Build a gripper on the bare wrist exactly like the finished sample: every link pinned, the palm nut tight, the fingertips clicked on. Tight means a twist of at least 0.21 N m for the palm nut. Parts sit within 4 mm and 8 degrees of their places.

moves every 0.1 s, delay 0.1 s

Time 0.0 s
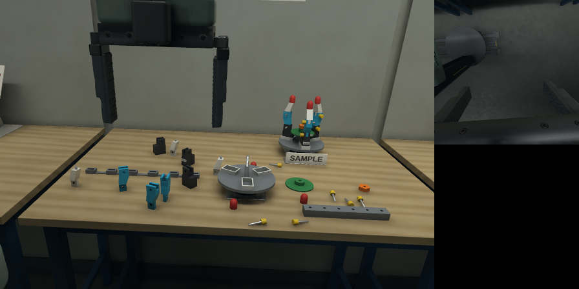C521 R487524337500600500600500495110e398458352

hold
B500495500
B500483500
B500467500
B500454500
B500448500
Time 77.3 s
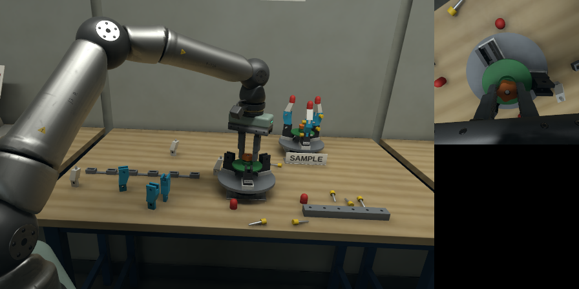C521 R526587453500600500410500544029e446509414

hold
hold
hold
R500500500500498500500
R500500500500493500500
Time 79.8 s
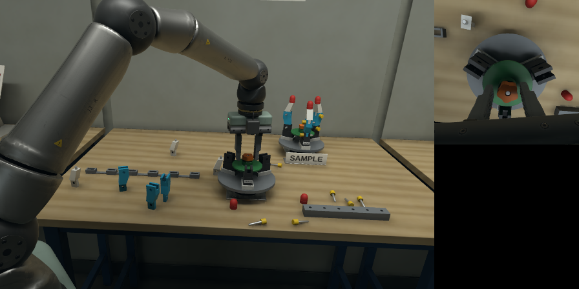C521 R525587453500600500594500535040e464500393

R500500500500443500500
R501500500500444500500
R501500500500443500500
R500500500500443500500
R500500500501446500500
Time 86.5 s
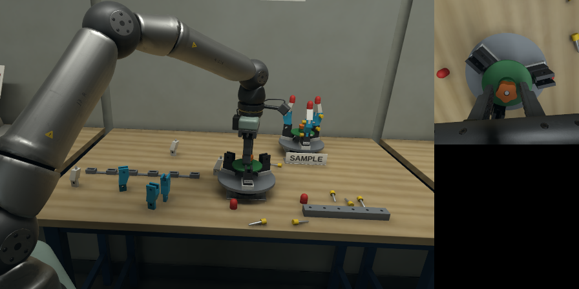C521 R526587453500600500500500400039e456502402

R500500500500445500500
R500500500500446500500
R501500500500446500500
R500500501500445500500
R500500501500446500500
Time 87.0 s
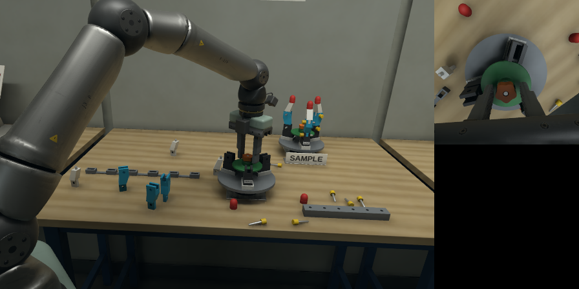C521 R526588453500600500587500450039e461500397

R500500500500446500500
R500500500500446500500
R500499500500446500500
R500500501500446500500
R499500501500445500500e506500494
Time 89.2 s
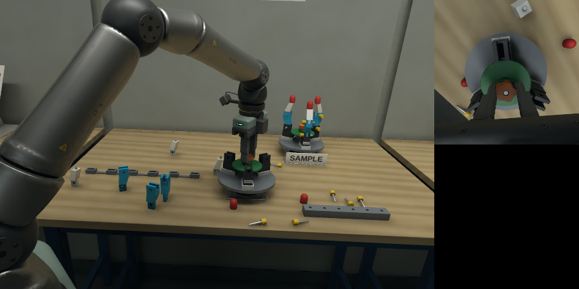C521 R526587453500600500571500570029e466500392

R500500500500554500500
R500500500500554500500
R500500500500553500500
R500500500500553500500e488502511
R500500500500554500500
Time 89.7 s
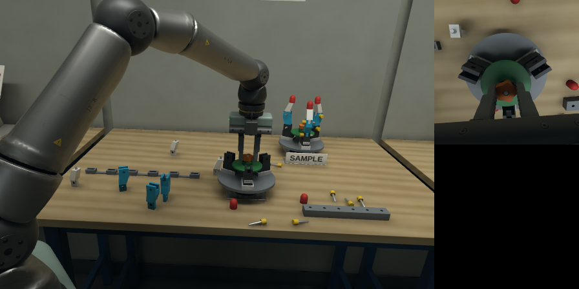C521 R526587453500600500594500465029e461500397

R500500500500554500500
R500500500500554500500
R500500500500553500500
R500500500500553500500
R500500501500554500500
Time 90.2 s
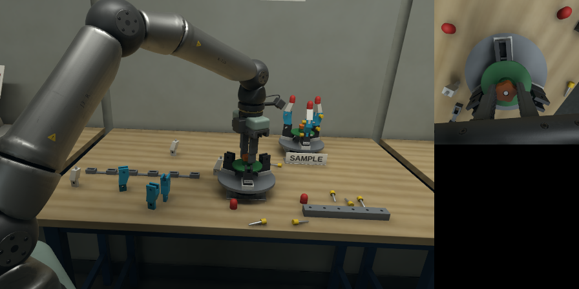C521 R526587453500600500529500404029e456502402

R500500501500554500500
R500500501500554500500
R500500501500553500500e489506513
R500500501500545500500
R500500500500537500500
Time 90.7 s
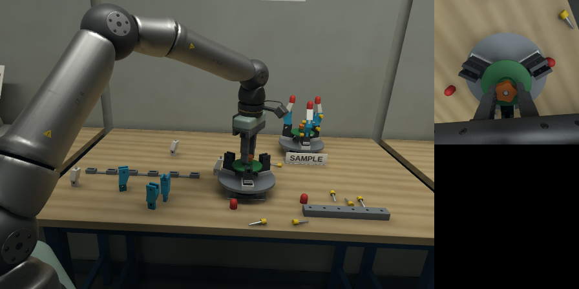C521 R525587453500600500435500424029e451505408

R500501500500532500500
R499501500500529500500
R500501499500527500500
R499501498499527500500
R498501499499525500500
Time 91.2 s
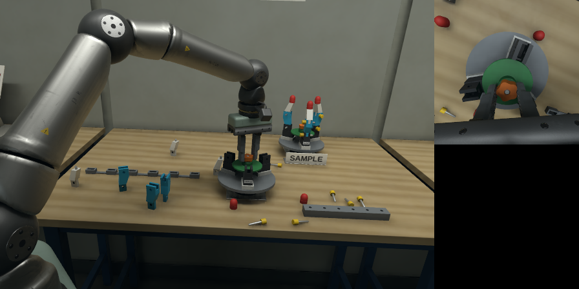C521 R526587453500600500404500471029e449506411

R498501500500522501500
R499501499500516501500
R499501499500509500500
hold
hold
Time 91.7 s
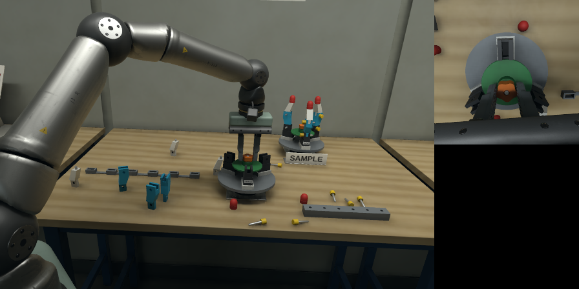C521 R526587453500600500400500500029e448507412

hold
R499501500500500501511
hold
hold
hold
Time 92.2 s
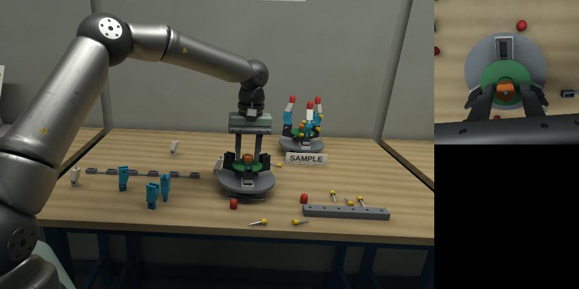C521 R525588453499600500400499500040e448507412

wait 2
R500500500500497499500
R500500500500492499500
R501499500500485500500
R502500500500480500500
R501500500500483500500
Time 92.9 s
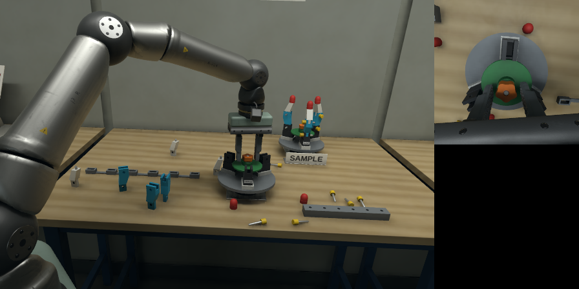C521 R526588453500600500402500479040e449507411

R500499500500489500460
hold
R500500500
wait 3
R500500500500503500500
R500500500500506500500
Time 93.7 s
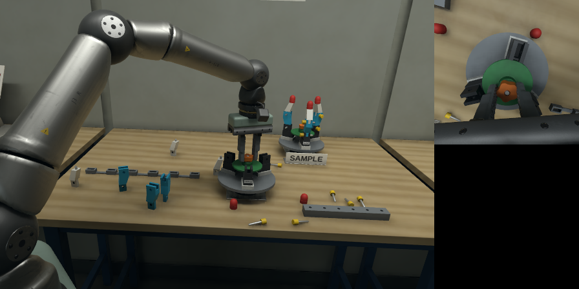C521 R526588453500600500404500471029e449506410

R500500500500508500500
R500500500500509500500
R500500500500508500500
R500500500500507500500
hold
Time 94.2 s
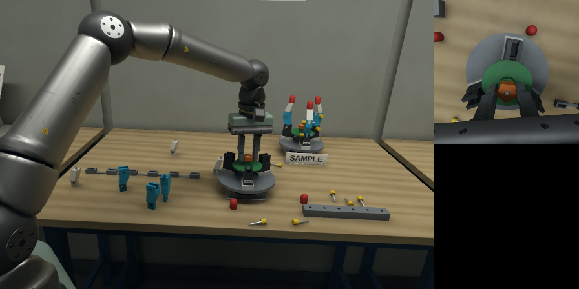C521 R526588453500600500402500482029e449507411

hold
hold
R501500500500501500511
hold
hold
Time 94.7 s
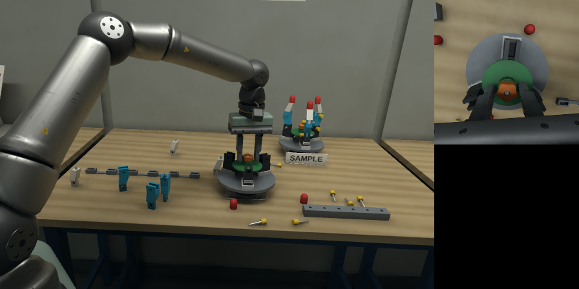C521 R526588453500600500401500485040e449507411

hold
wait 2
R499495500
R499488500500499499500
R494480499500497499500
R486476499500492500500
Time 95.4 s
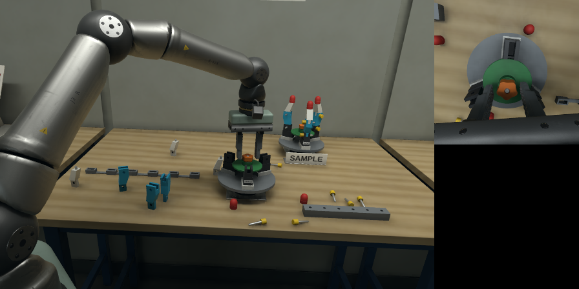C521 R525584453501600500401501484040e447505409

R469482498500482501500e478482487
R453492497500473500500e469476481
R442501497499467500500
R438506496499464500500
R436511496500463500500
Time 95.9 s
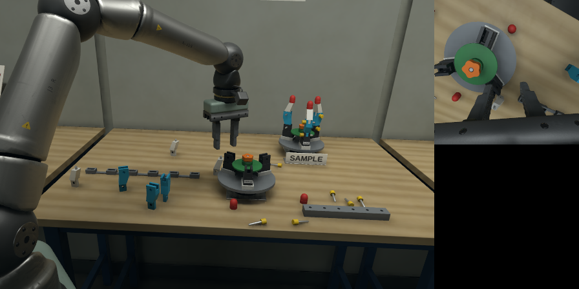C521 R499579452501600500423501436040e432492398

R435513496500463501500
R436513496499464501500
R436513497499463500500
R435513496500463500500
R436514496500464500500
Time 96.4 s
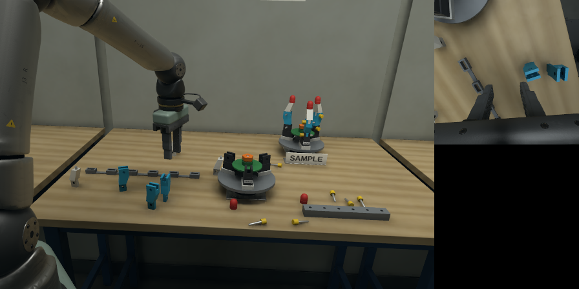C521 R467586451501600500477501403040e423483383

R441513496499466500500
R448511497499470501500
R464508498500480501500
R482504499500490501500
R493501500500496501500
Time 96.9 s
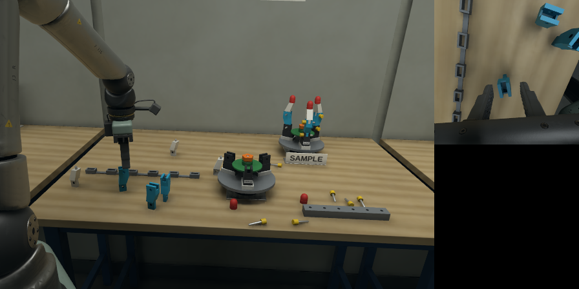C521 R440592449501600500529500404040e419482378

R498500500500499500500
hold
hold
R501502501
R501505501500499500500
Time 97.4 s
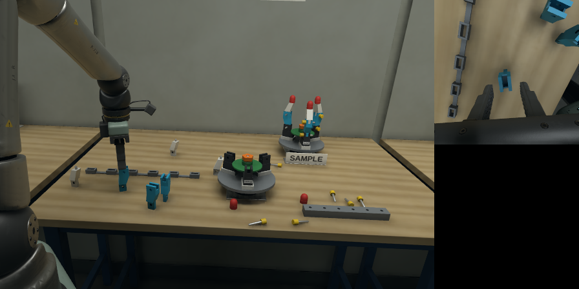C521 R439592449500600500531500405040e419482378

R501513502500498501500
R501519501500498501500
R501522501
R500521500
R500515500
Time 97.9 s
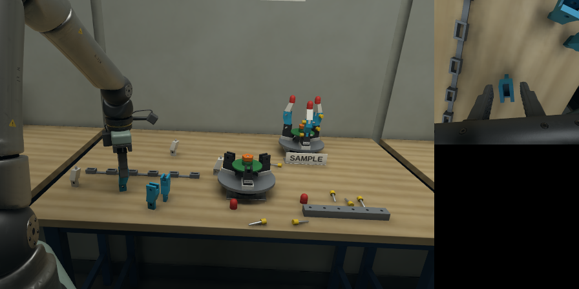C521 R440601450500600500534500406040e418484385

R500507500
R500503500
hold
hold
hold
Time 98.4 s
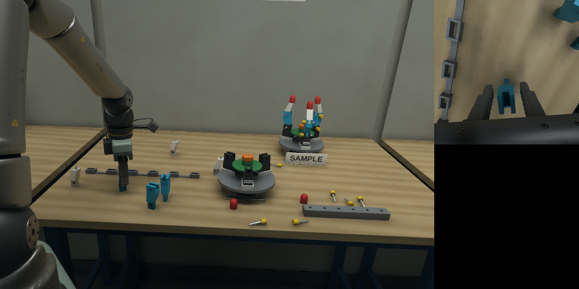C521 R440604450499600500534500406040e418485386

R500499500500500500460
hold
R500500500
hold
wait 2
R500498500
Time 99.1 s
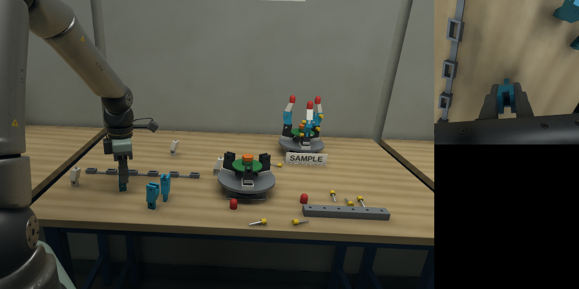C521 R440604450499600500534500406020e418485386

R502495500
R511488501501499500500
R523482503
R539477504501499501500
R550474505502498501500
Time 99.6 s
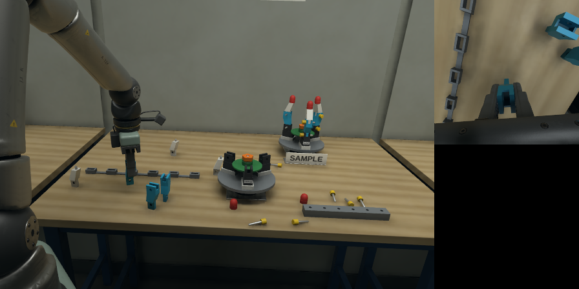C521 R450596451499600501535502406020e422484383

R556473506503498501500e514501501
R558473506503498501500
R558473507502498501500
R559473506502498501500
R558475507503498501500
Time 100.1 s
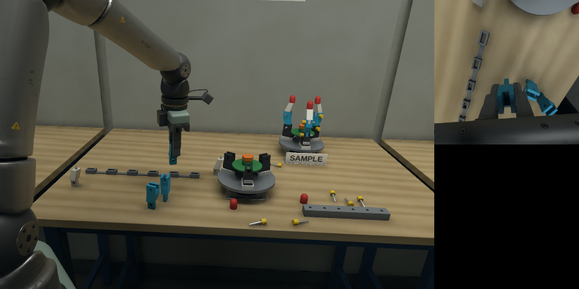C521 R482581454496600506539507408020e432485386

R558478507503498501500
R558485506503498501500
R558492506503498501500
R558497506503498501500
R558500507503498501500
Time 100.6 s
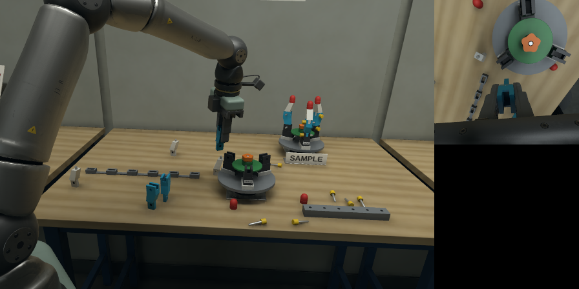C521 R514573457493599511542513410020e449494395

R557500507503498500500
R553501506503498500500
R541504504502499501500
R529508503
R515507502501500500500
